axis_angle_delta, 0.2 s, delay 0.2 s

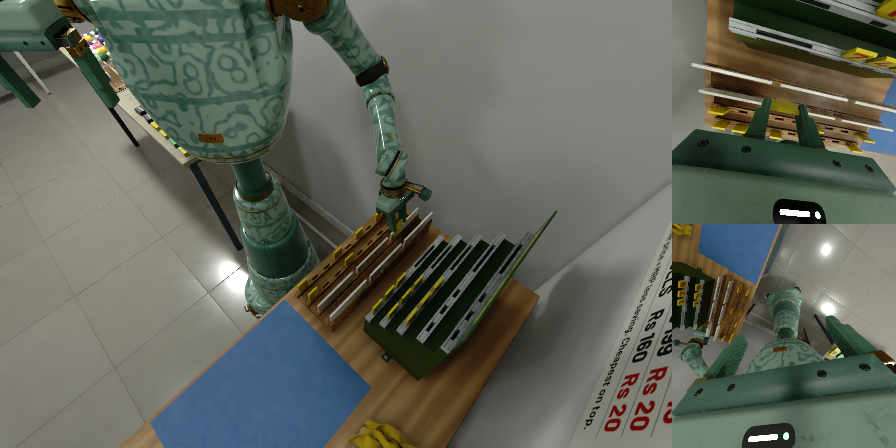R 342 -64 714, 0 0 -100, 0 -100 0, 110. L 205 475 219, 16 18 -97, 74 -67 0, 35. Base. Camera 728 337 959, -57 -4 -82, -3 100 -3

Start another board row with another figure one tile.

right position: 0.0 0.0 0.0
left position: 7.9 3.0 6.5; gripper: 2.5
base: 0.0 0.0 0.0
